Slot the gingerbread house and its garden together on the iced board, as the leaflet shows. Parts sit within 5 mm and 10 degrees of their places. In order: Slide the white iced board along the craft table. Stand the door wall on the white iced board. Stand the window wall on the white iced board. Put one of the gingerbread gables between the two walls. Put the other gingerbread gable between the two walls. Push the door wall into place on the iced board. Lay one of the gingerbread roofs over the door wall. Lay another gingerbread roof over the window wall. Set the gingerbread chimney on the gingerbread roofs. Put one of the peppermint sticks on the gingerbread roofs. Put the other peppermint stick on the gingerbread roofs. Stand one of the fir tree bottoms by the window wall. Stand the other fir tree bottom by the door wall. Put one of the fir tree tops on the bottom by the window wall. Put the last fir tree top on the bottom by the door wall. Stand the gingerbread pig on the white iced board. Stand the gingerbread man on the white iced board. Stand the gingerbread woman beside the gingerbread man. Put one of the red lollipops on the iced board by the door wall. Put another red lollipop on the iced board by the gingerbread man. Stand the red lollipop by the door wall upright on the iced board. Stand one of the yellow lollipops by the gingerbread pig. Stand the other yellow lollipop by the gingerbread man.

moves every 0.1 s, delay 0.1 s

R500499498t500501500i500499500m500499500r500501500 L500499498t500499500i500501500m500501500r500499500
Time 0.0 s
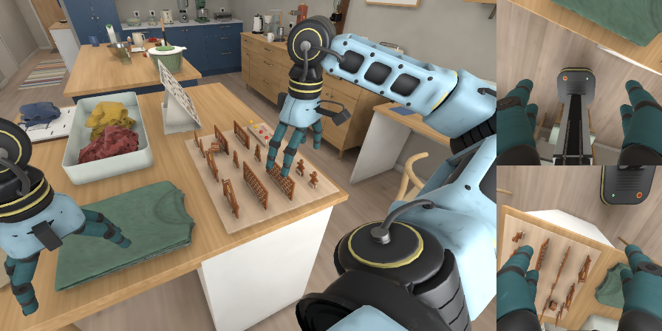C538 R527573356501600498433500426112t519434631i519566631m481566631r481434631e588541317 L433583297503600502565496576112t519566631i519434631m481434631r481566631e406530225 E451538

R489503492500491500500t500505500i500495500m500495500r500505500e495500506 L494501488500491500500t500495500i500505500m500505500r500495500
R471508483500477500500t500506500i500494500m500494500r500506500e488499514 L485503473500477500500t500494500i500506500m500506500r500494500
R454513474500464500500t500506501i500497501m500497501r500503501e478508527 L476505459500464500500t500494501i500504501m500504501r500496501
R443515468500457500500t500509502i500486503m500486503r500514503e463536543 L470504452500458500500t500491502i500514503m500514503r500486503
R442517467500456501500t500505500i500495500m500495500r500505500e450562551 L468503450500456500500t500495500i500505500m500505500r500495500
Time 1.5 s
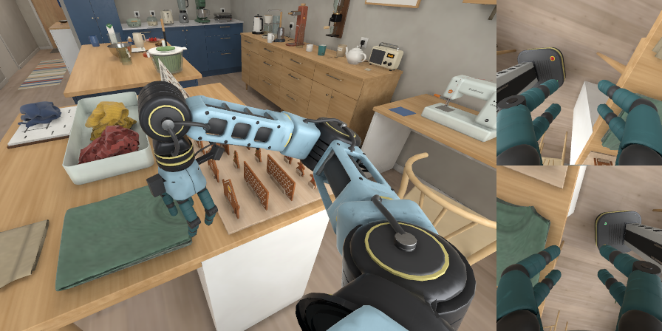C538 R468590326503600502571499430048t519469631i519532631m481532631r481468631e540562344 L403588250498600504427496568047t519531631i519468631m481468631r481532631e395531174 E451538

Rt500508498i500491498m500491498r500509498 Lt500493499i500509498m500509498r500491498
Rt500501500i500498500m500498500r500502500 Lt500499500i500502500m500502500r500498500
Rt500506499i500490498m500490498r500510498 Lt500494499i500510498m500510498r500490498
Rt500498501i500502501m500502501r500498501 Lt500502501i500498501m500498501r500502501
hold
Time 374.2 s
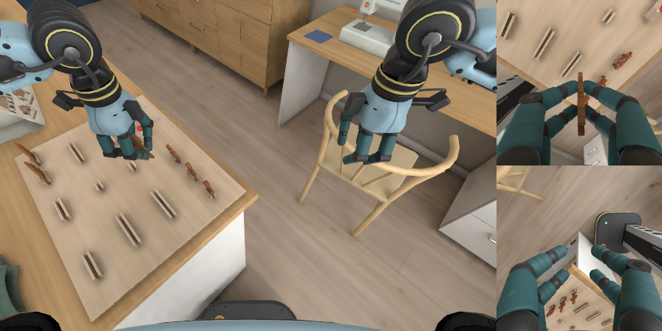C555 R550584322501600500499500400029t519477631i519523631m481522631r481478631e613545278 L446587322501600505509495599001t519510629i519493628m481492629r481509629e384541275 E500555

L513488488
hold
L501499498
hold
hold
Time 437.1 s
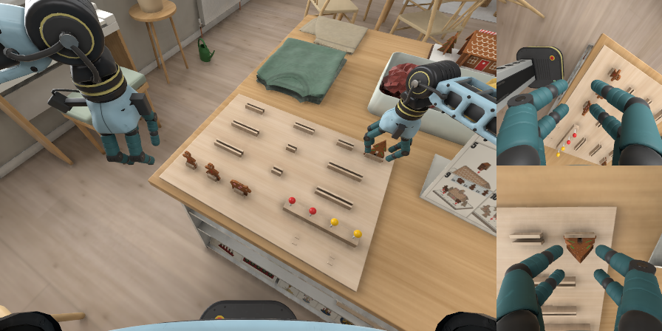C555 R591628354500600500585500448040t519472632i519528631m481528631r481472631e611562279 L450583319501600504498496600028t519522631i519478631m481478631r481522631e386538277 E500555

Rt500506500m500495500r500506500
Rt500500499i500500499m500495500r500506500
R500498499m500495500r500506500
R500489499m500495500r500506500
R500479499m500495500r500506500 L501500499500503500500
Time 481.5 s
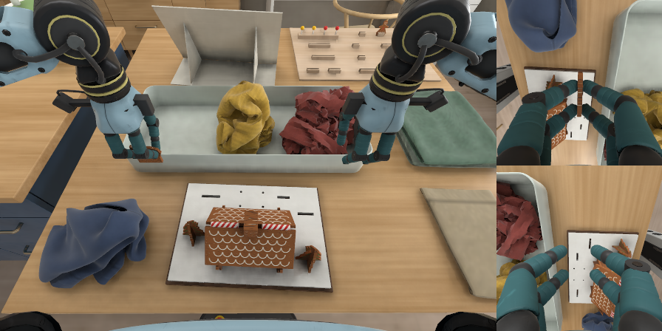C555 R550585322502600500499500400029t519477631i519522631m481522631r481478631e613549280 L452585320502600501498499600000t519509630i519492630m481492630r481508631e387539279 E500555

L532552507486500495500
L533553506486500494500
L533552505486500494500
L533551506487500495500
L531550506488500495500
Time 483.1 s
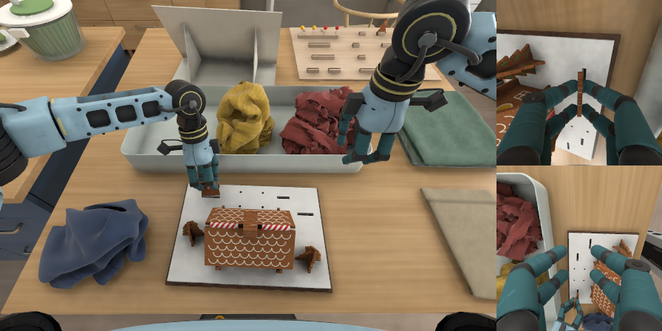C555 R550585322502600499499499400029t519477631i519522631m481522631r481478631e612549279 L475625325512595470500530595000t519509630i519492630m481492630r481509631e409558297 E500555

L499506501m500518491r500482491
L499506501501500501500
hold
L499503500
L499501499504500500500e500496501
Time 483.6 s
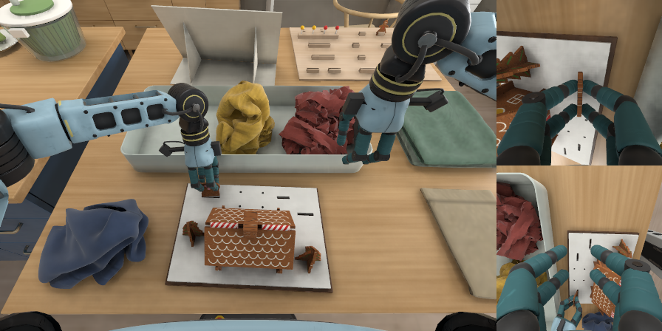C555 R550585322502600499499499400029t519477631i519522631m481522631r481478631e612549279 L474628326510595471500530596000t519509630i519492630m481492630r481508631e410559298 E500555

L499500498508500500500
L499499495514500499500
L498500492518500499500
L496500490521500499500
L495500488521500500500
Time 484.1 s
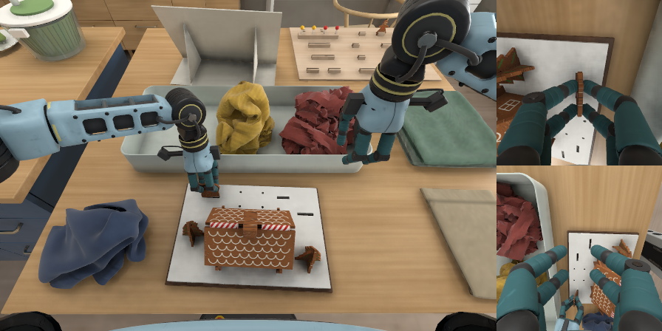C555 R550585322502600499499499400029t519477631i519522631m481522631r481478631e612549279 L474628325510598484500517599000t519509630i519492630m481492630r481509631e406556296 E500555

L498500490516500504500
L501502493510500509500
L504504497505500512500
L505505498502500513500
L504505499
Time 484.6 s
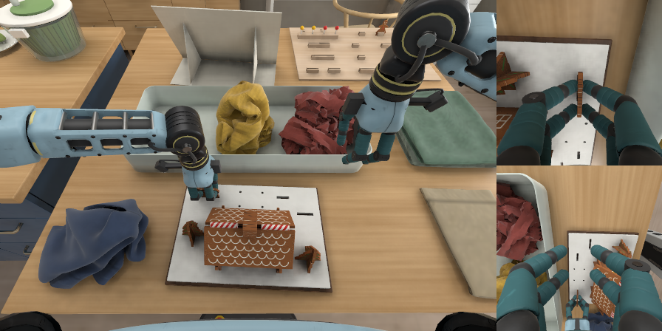C555 R550585322502600499499499400029t519477631i519522631m481522631r481478631e612549280 L474629322503600505500495600001t519509630i519492630m481492630r481508631e404554295 E500555

L502504499
hold
L500501499
hold
hold
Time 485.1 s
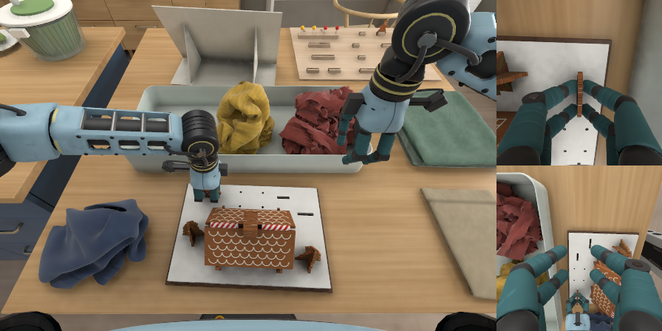C555 R550585322502600499499499400029t519477631i519522631m481522631r481478631e612549280 L475630322496600506500495600001t519509630i519492630m481492630r481508631e408554297 E500555

Lt500492496i500513493m500513493r500486493
L500499499t500497499i500504498m500505498r500495498
L499498499t500501500i500499500m500499500r500501500
L499494499t500503500i500497500m500497500r500503500
L499476499t500505500i500495500m500495500r500505500
L498456498t500502500i500497500m500498500r500503500
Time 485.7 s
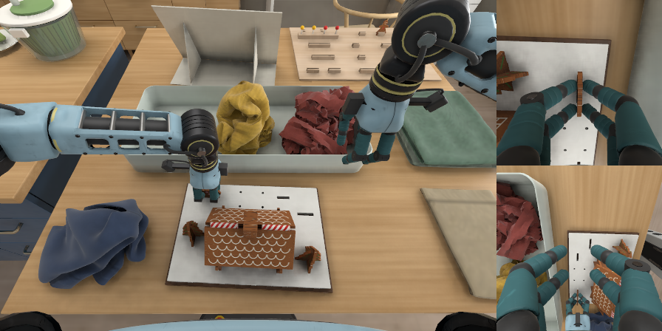C555 R550585322502600499499499400029t519477631i519522631m481522631r481478631e612549279 L475629322496600505500495600005t519511630i519490631m481489631r481511631e408554297 E500555

L492443497t500505500i500493500m500494500r500507500
L485440497t500505500i500493500m500493500r500507499e481471488
L474442496499500499500t500505501r500506500
L466445496498499498500t500505501i500495501m500495501r500505500
L460447495498499497500i500497500
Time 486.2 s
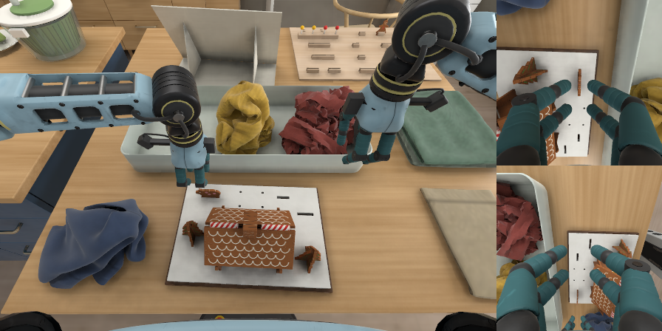C555 R550585322502600499499499400029t519477631i519522631m481522631r481478631e612549279 L470606321497600506500494600020t519518631i519482631m481482631r481519631e402544293 E500555

L458448494498499497500t500504500i500496500m500496500r500503500
L457449494499499497500m500497500
L459452494499499498500
L471466496
L484482497
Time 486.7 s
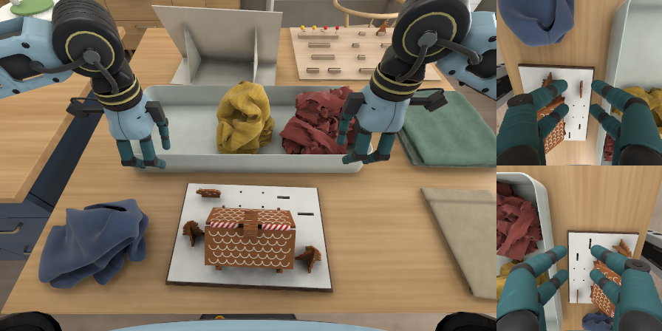C555 R550585322502600499499499400029t519477631i519522631m481522631r481478631e612549280 L453585320502600505498495600029t519523631i519478631m481478631r481522631e388539280 E500555

L495494499499500500500
hold
hold
hold
B500499500
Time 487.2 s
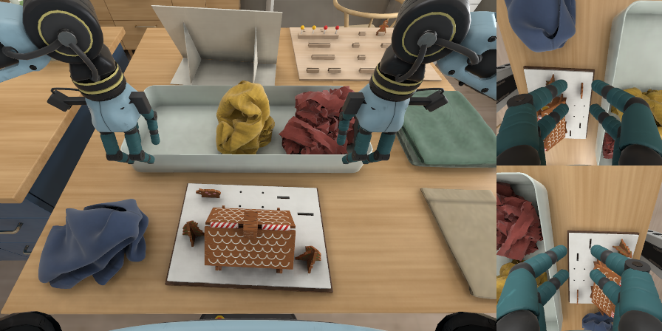C555 R550585322502600499499499400029t519477631i519522631m481522631r481478631e612549280 L450582319502600504498496600029t519523631i519477631m481478631r481522631e386538277 E500555

B500496501
B500492502
B499487503
B499482504
B499478505
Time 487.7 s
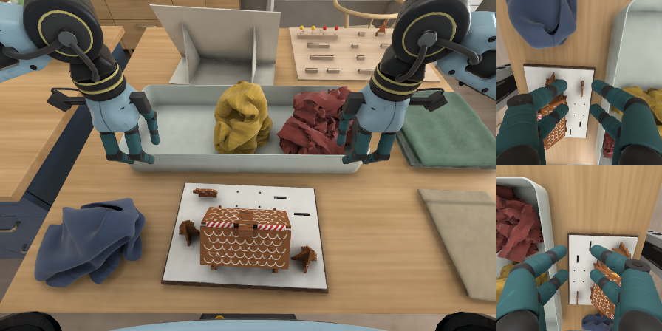C555 R550585322502600499499499400029t519477631i519522631m481522631r481478631e612549279 L451583319502600504498496600029t519523631i519477631m481478631r481522631e386538277 E500555

B499474506
B499469508
B499465509
B499461509
B499457510
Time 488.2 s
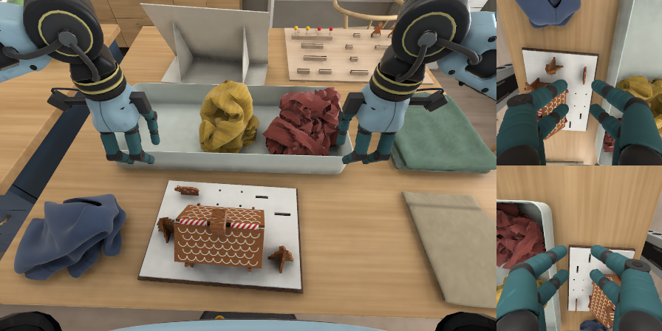C555 R550585322502600499499499400029t519477631i519522631m481522631r481478631e611549279 L450583319502600504498496600029t519523631i519477631m481478631r481522631e385538277 E500555

B499454511
B499451512
B498447513
B498444513
B498441514
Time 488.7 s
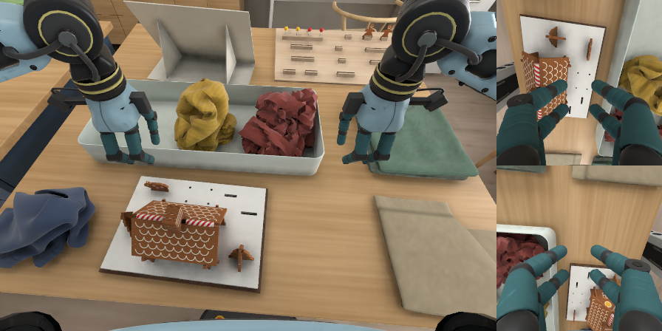C555 R550585322502600499499499400029t519477631i519522631m481522631r481478631e610549279 L450583319502600504498496600029t519523631i519477631m481478631r481522631e384538278 E500555

B499438515
B499436516
B498434516
B498432516
B498431516
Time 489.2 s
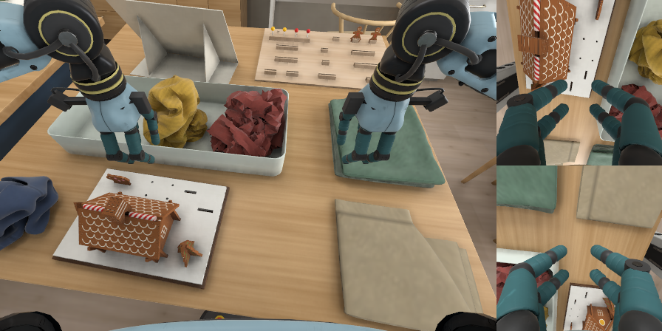C555 R550585322502600499499499400029t519477631i519522631m481522631r481478631e609549279 L450583319502600504498496600029t519523631i519477631m481478631r481522631e383538278 E500555

B499430517
B499428517
B498427517
B498427517
B498427518
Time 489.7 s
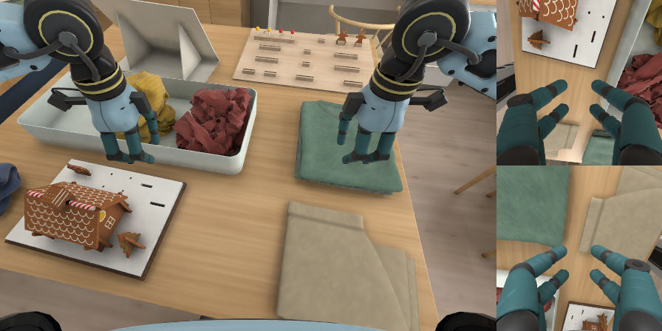C555 R550585322502600499499499400029t519477631i519522631m481522631r481478631e609549279 L450583319502600504498496600029t519523631i519477631m481478631r481522631e383538278 E500555

B498427518
B498427518
B499428517
B499429517
B498431516
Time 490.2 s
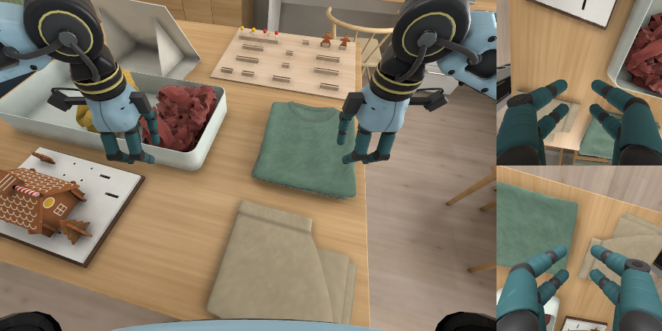C555 R550585323502600499499499400029t519477631i519522631m481522631r481478631e609549279 L450582320502600504498496600029t519523631i519477631m481478631r481522631e383538278 E500555

B498432516
B498433516
B499435516
B499438515
B498441514
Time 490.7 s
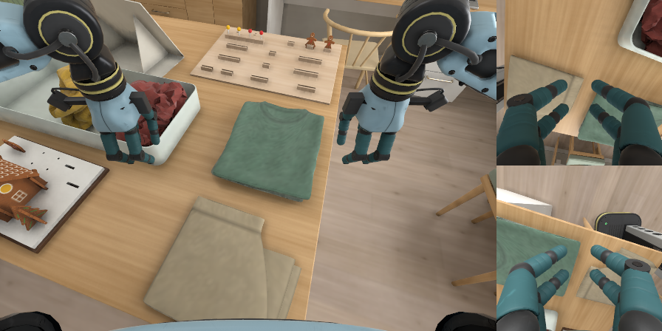C555 R550585322502600499499499400029t519477631i519522631m481522631r481478631e609549279 L450582320502600504498496600029t519523631i519477631m481478631r481522631e383538278 E500555

B498444514
B499446513
B499449512
B498453511
B498457510
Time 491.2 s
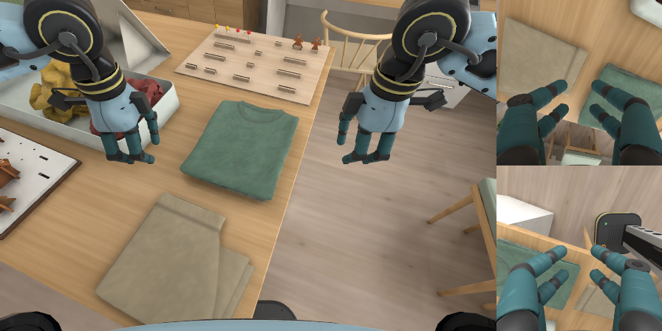C555 R550585322502600499499499400029t519477631i519522631m481522631r481478631e610549279 L450582320502600504498496600029t519523631i519477631m481478631r481522631e384538278 E500555

B499460510
B499464509
B499468508
B499473506
B500477505
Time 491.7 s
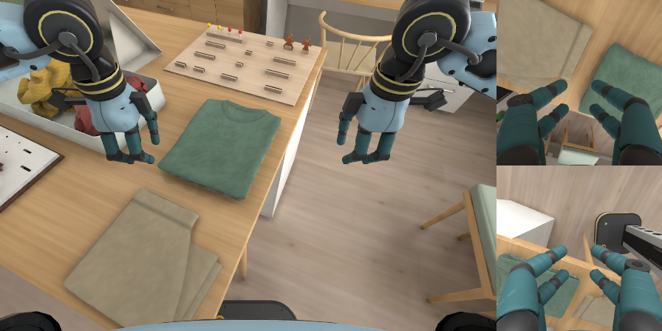C555 R550585322502600499499499400029t519477631i519522631m481522631r481478631e610549279 L450582319502600504498496600029t519523631i519477631m481478631r481522631e384538277 E500555

B500481504
B499486504
B499491503
B500495501
B502496501
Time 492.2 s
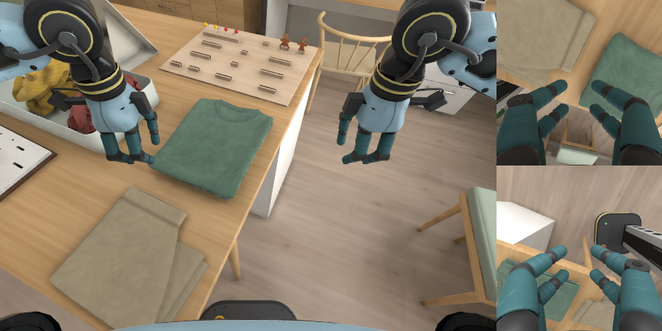C555 R550585322502600499499499400029t519477631i519522631m481522631r481478631e611549280 L450582319502600504498496600029t519523631i519477631m481478631r481522631e385538277 E500555

B505492505
B511483511
B518473517
B523465521
B528458525
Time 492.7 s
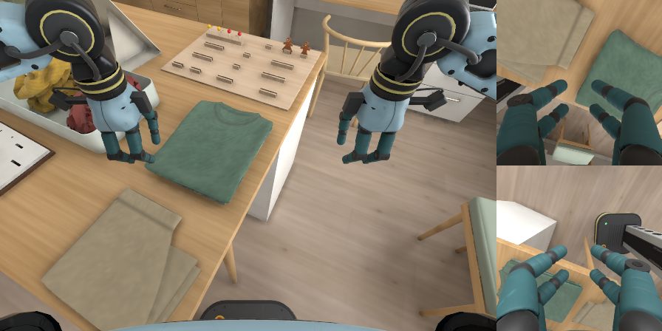C555 R551585323502600500499500400029t519477631i519522631m481522631r481478631e612550279 L451583320502600504498496600029t519523631i519477631m481478631r481522631e386538278 E500555

B532452529
B536448533
B538446534
B539444535
B538444535
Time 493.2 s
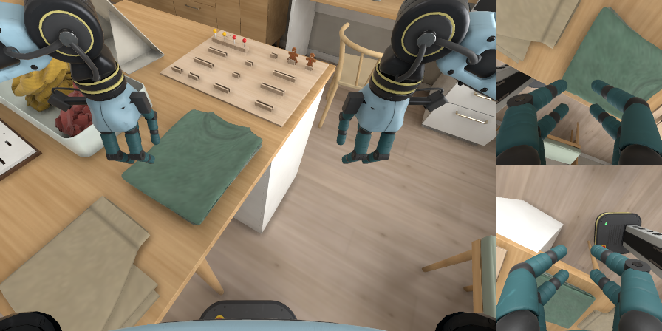C555 R550585323502600499499499400029t519477631i519522631m481522631r481478631e610549277 L450582320502600504498496600029t519523631i519477631m481478631r481522631e384538277 E500555

B537445534
B535449531
B532453529
B527459525
B522467521
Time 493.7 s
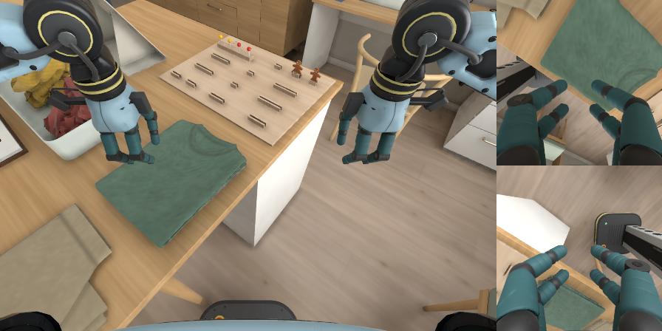C555 R550585322502600499499499400029t519477631i519522631m481522631r481478631e610549277 L450582319502600504498496600029t519523631i519477631m481478631r481522631e384538276 E500555

B517475516
B511484510
B505493504
hold
hold
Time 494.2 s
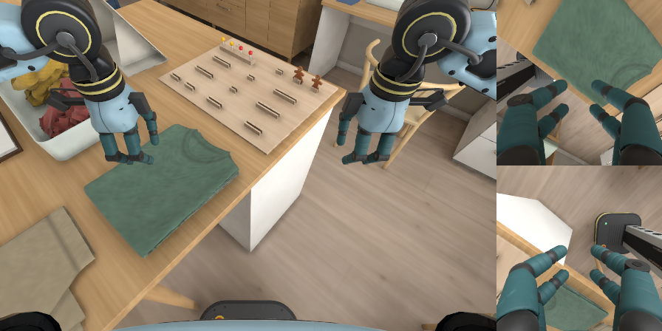C555 R549585322502600499499499400029t519477631i519522631m481522631r481478631e611549279 L450582319502600504498496600029t519523631i519477631m481478631r481522631e385538276 E500555

hold
hold
hold
hold
hold
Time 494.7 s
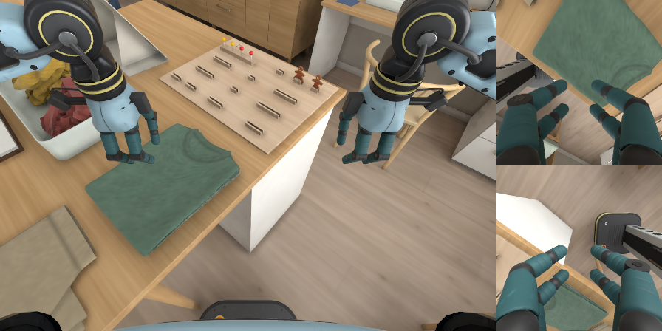C555 R550585322502600499499499400029t519477631i519522631m481522631r481478631e612549280 L450582319502600504498496600029t519523631i519477631m481478631r481522631e386538277 E500555

hold
B501499501
B503495503
B506490506
B509484509
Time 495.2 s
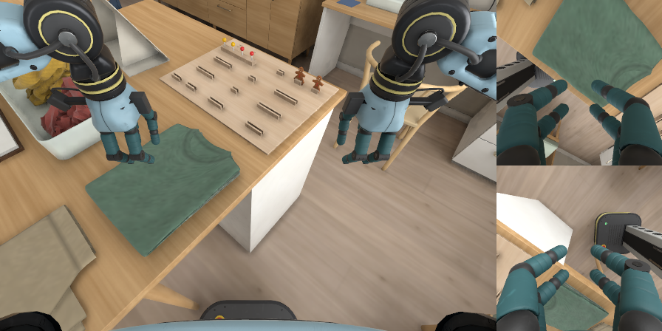C555 R550585323502600500499500400029t519477631i519522631m481522631r481478631e613549280 L451582320502600504498496600029t519523631i519477631m481478631r481522631e387538277 E500555

B513477512
B516471515
B519467519
B522462522
B525457524
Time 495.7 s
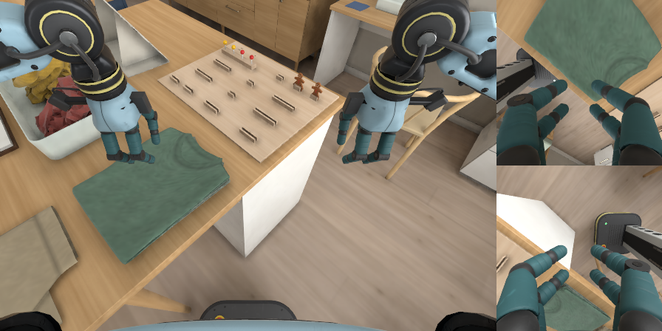C555 R550585323502600499499499400029t519477631i519522631m481522631r481478631e611549278 L450582320502600504498496600029t519523631i519477631m481478631r481522631e385538277 E500555

B528453526
B530450529
B533446531
B534443533
B536440534
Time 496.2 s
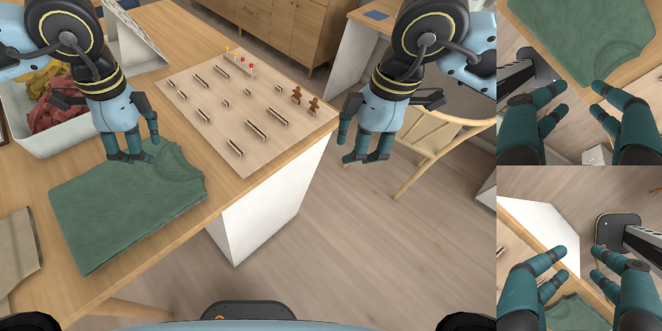C555 R550585323502600499499499400029t519477631i519522631m481522631r481478631e610549277 L450582320502600504498496600029t519523631i519477631m481478631r481522631e384538277 E500555

B537439535
B538437535
B538437536
B538436536
B538437536
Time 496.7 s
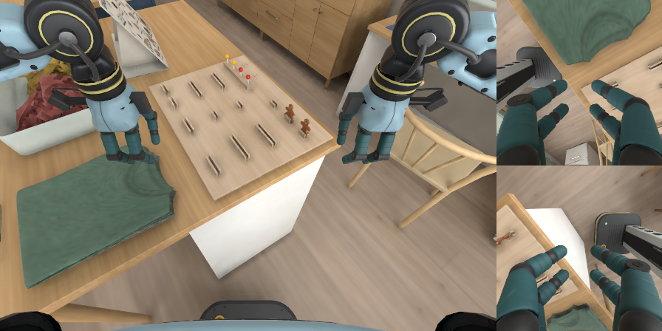C555 R550585323502600499499499400029t519477631i519522631m481522631r481478631e609549276 L450582320502600504498496600029t519523631i519477631m481478631r481522631e383538277 E500555

B538438536
B537439535
B535441534
B534443532
B532446530
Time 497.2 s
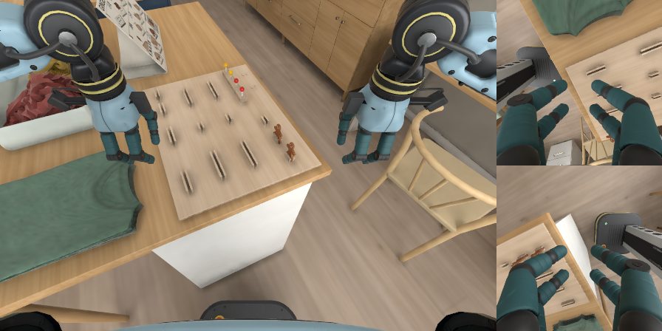C555 R550585322502600499499499400029t519477631i519522631m481522631r481478631e609549276 L450582319502600504498496600029t519523631i519477631m481478631r481522631e383538277 E500555

B530450528
B527454526
B525458524
B522462522
B519467519
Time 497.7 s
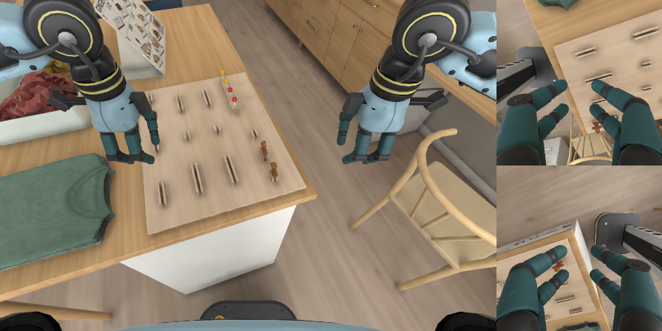C555 R550585322502600499499499400029t519477631i519522631m481522631r481478631e610549277 L450582319502600504498496600029t519523631i519477631m481478631r481522631e384538277 E500555

B516473515
B512479512
B509484509
B506490505
hold
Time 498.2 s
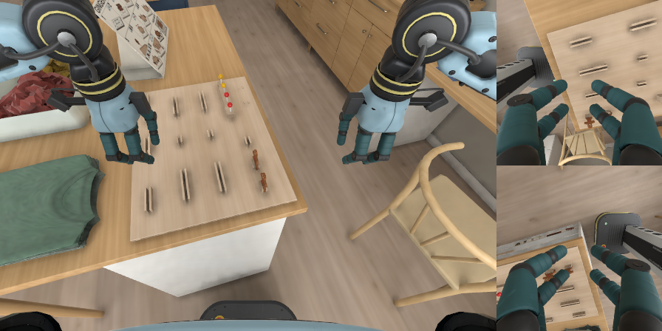C555 R550585322502600499499499400029t519477631i519522631m481522631r481478631e611549279 L450582319502600504498496600029t519523631i519477631m481478631r481522631e385538276 E500555

hold
hold
hold
hold
hold
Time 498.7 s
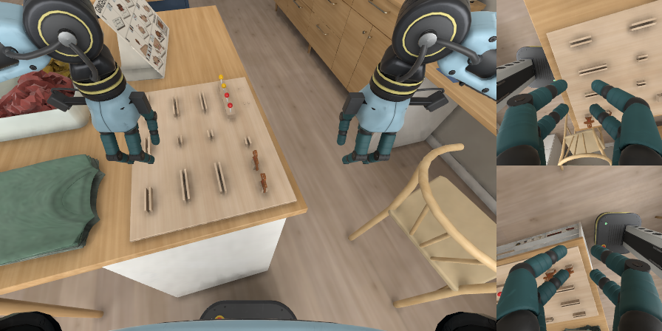C555 R550585322502600499499499400029t519477631i519522631m481522631r481478631e613549280 L450582319502600504498496600029t519523631i519477631m481478631r481522631e386538277 E500555

L520509503500512500500
L538518505500525500500
L553525507500534500500
L558526507501537500500
L559526507501538500500
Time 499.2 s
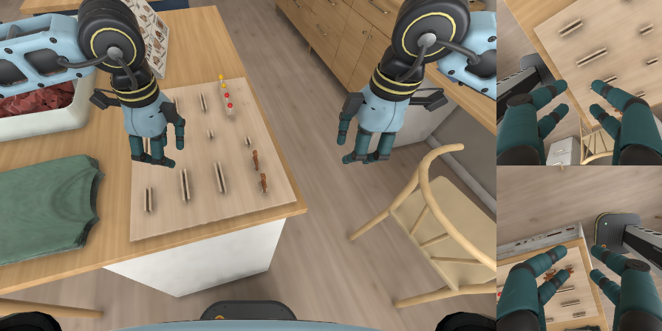C555 R550585322502600499499499400029t519477631i519522631m481522631r481478631e612549280 L462588322502600503525497597029t519523631i519477631m481478631r481522631e393539285 E500555

L558527507501539499500
L558528508501539499500
L557529509501539499500e551509527
L558529509501538499500e552511523
L558529509501538499500
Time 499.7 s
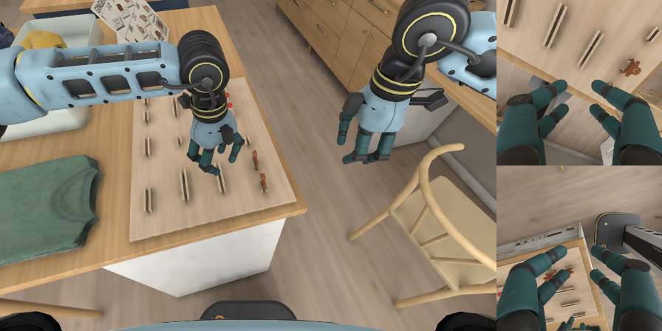C555 R550585322502600499499499400029t519477631i519522631m481522631r481478631e612549280 L486600325503600501573498569029t519523631i519477631m481478631r481522631e412543299 E500555

L556529508501537499500
L552530508501534499500
L541532506501524499500
L528532504
L515524501
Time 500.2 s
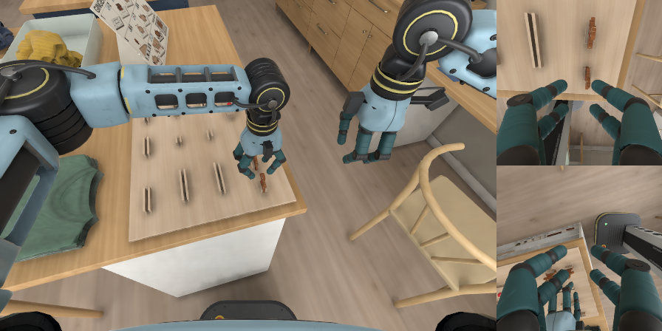C555 R550585322502600499499499400029t519477631i519522631m481522631r481478631e612549280 L507613329502600498596498529029t519523631i519477631m481478631r481522631e434549305 E500555

hold
hold
L499500499501500499500
hold
hold
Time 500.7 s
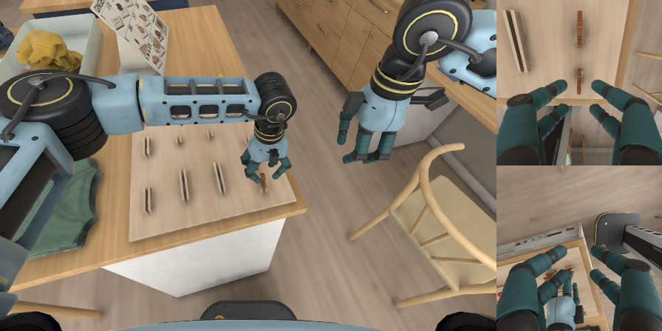C555 R550584322502600499499499400029t519477631i519522631m481522631r481478631e612549280 L510617329503600500596497527029t519523631i519477631m481478631r481522631e438552305 E500555

L498512501t500495500i500505500m500505500r500495500
L497524503501499499500
L497531502t500495500m500505500r500495500
L498528501t500495500i500505500m500505500r500495500
L499518500t500495500i500505500m500505500r500495500
